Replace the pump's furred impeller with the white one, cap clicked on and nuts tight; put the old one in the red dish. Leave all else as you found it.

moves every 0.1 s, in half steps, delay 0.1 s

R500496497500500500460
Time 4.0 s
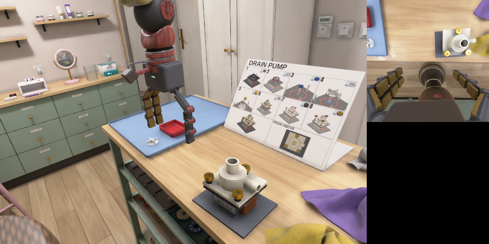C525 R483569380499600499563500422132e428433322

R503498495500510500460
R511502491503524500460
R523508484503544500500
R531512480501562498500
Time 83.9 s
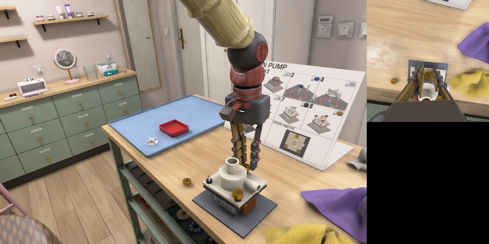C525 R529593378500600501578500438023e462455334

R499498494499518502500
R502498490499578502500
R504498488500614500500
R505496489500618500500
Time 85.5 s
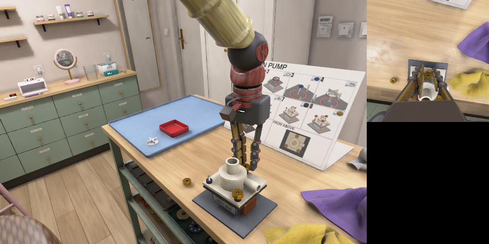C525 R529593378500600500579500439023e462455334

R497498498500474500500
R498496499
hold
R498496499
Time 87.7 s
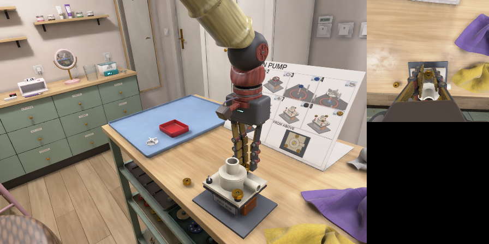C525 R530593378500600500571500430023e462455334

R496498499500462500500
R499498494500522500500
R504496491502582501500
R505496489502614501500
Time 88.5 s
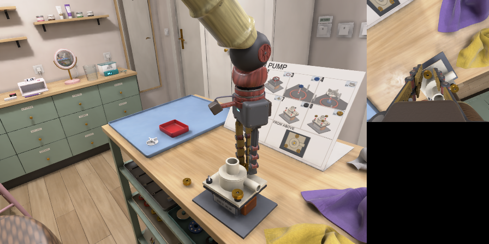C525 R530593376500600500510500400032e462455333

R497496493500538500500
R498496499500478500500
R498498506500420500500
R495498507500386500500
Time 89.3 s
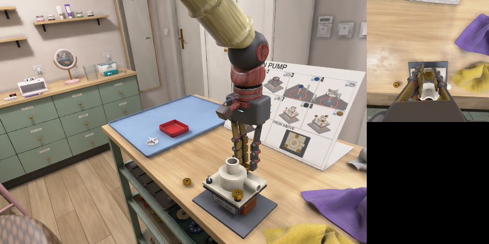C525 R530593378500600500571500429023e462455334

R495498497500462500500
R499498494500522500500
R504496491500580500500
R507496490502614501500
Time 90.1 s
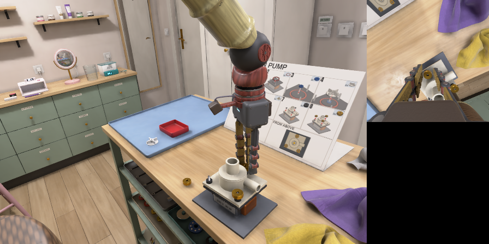C525 R530593376500600500509500400031e462455333

R498496496500538500500
R498498499500478500500
R498498503500420500500
R497496508500386500500
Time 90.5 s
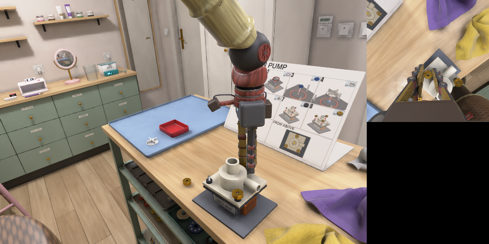C525 R530593376500600500502500400024e462455333

R495498507500380500492
R494498505498396499500
R493498503498414499515
R494498501500436500508
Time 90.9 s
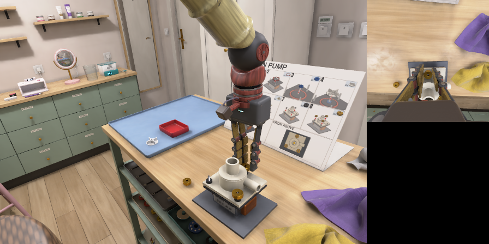C525 R530593377500600500571500429023e462455334

R496498499500462500500
R501496496500522500500
R505496493500580500500
R506496492502614501500
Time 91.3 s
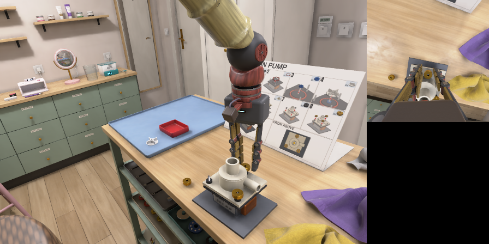C525 R529593377500600500576500435032e462455334

R504498491502618501500
R502496490502604501500
R500496490500586500486
R499496492500564500500
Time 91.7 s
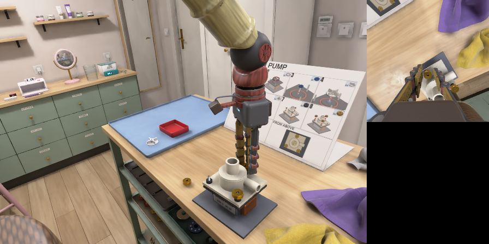C525 R530593376499600500517500401032e462455333

R498496496500538500500
R497496500500478500500
R498498506501420498500
R497498508500386497500
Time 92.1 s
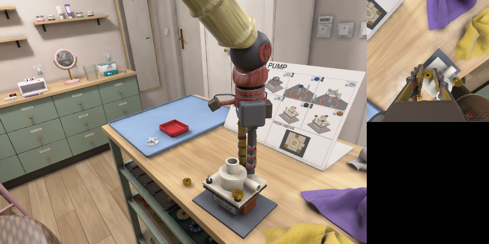C525 R530593376500600500502500400024e462455333

R495498507498382499500
R494498505498394499500
R495498504500414500509
R494498501500436500500
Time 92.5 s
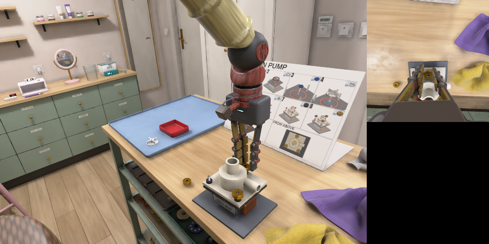C525 R529593377500600500571500429023e462455334

R496498499500462500500
R500498497500522500500
R505498493500582500500
R505498489502614501500
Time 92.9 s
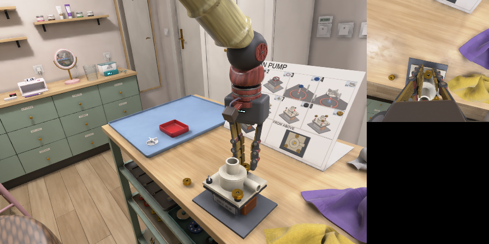C525 R529593377500600500576500435027e462455334

R505496489502618501500
R501496488502604501500
R500496493500586500486
R497496493500564500500
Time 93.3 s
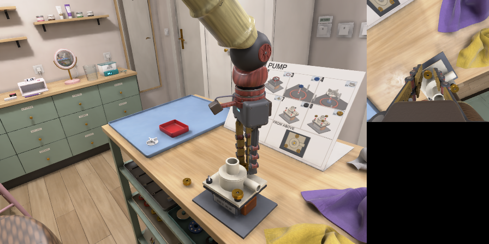C525 R530593376500600500509500400032e462455333

R498496496500538500500
R498496499500478500500
R499498504500418500500
R497498508500386500500
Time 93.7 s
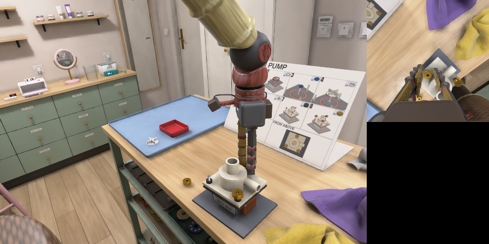C525 R530593375500600500502500400032e462455333

R494498508500382497500
R495496507500396497500
R493496503500414500503
R494496501500436500500
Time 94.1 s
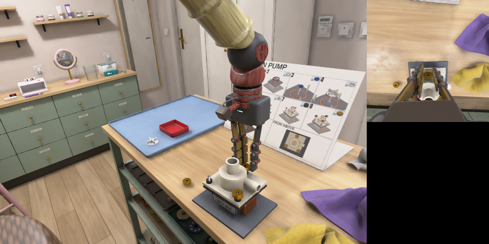C525 R529593378500600500571500430024e462455334

R496496499500454500500
R497496498500476500500
R500496497500492500500
hold
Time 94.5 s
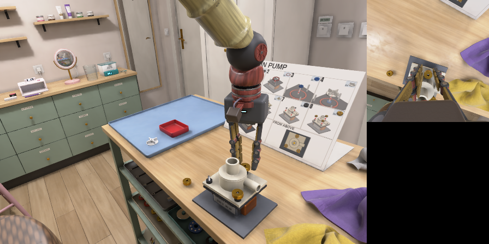C525 R529593378500600500588500452032e461455334

hold
hold
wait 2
R501496496500546500500
R503496492500594500500
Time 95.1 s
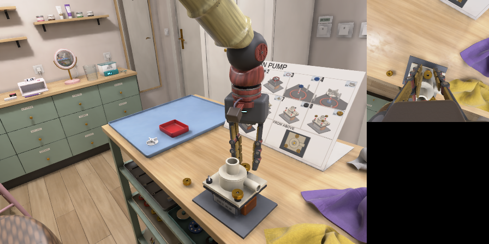C525 R529593378500600500587500450032e461455334

R504496491502620501500
R504496488502618501500
R502496490502604501500
R501498491500586500486
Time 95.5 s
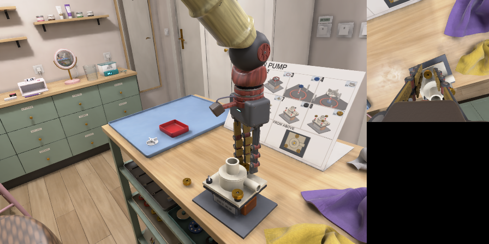C525 R530593376500600500524500403032e462455333

R499498494500564500500
R498498496500538500500
R497496500500478500500
R497496505500418500500
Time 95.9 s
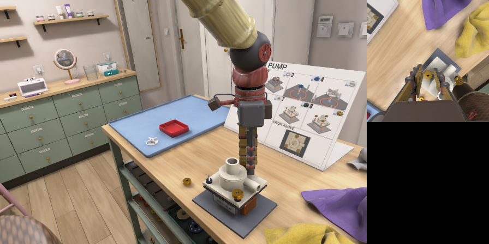C525 R530593375500600500487500401029e462455333

R497496508500386500500
R495496507498382499500
R494496505500396497500
R493496503500414500508
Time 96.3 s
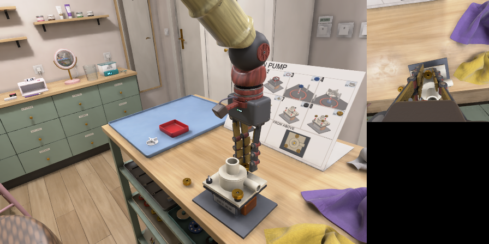C525 R530593377500600500559500419024e462455333

R494496501500436500500
R496496499500462500500
R500496497500522500500
R503496492500580500500
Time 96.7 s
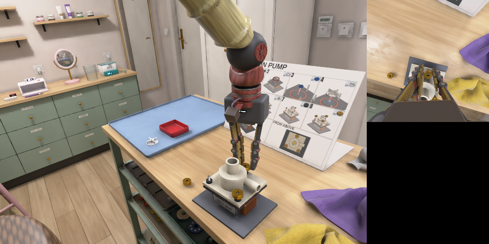C525 R529593378500600500584500446025e461455334

R507496490502614501500
R505498489502618501500
R502498490502604501500
R499498492500586500486
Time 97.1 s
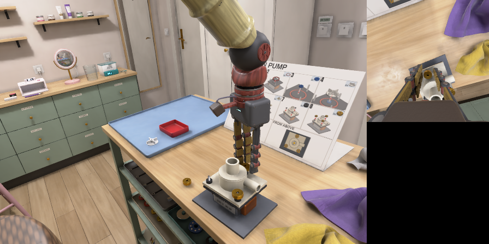C525 R530593376500600500525500403032e462455333

R497496493500564500500
R498496496500538500500
R498496499500478500500
R498496506500420500500
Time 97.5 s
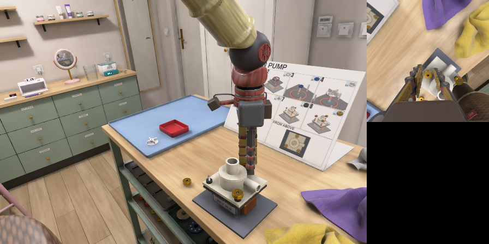C525 R530593375500600500487500401032e462455333

R497496508500386500500
R494498508498382499500
R494498505498396499500
R493498503500414500509
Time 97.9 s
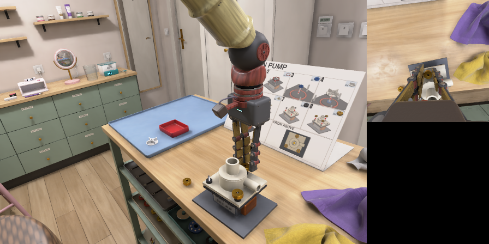C525 R530593377500600500559500419023e462455333

R494498501500436500500
R496498499500462500500
R500498497500522500500
R505496493502580501500
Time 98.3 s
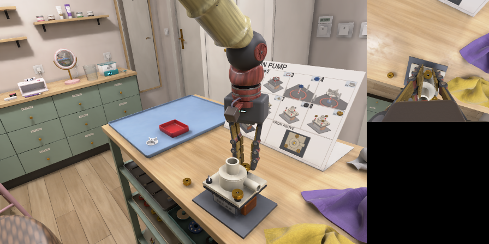C525 R529593378500600500584500447028e461455334

R507496490502614501500
R505496489502618501500
R502496490500604500500
R500496490500586500486
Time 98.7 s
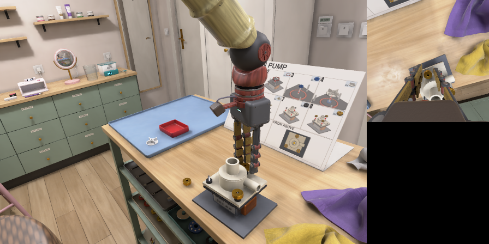C525 R530593376500600500525500403032e462455333

R497496493500564500500
R498498496500538500500
R499498502501478498500
R498498506501420498500
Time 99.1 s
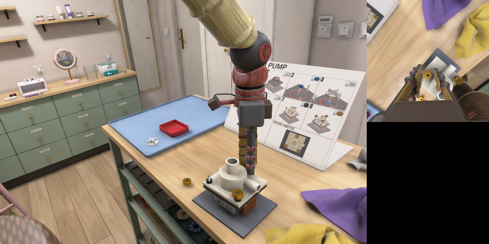C525 R530593375500600500487500401032e462455333

R495496507500386500500
R495496507498382499500
R494496505498396499493
R493496503500414500509
